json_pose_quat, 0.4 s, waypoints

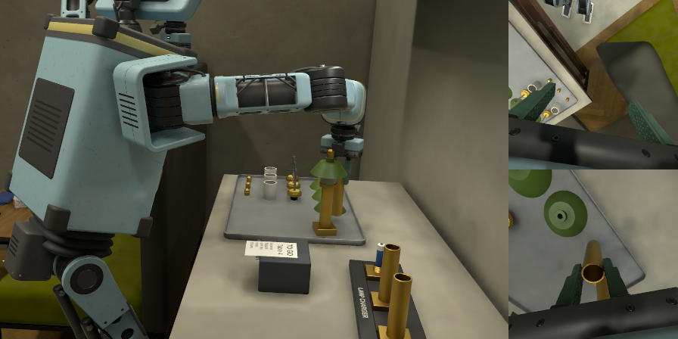R 582 -271 953, 0 0 -100, 38 -92 0, 31. L 354 249 1213, 0 0 -100, 0 100 0, 110. Base. Camera -516 -1195 1382, 62 73 -28, 77 -64 4
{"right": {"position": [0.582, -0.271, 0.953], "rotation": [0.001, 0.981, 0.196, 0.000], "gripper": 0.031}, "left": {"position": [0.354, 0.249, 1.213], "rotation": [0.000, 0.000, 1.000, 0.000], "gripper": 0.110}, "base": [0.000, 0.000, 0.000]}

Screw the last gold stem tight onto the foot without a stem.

{"right": {"position": [0.595, -0.274, 1.025], "rotation": [0.002, 0.981, 0.196, 0.000], "gripper": 0.024}}
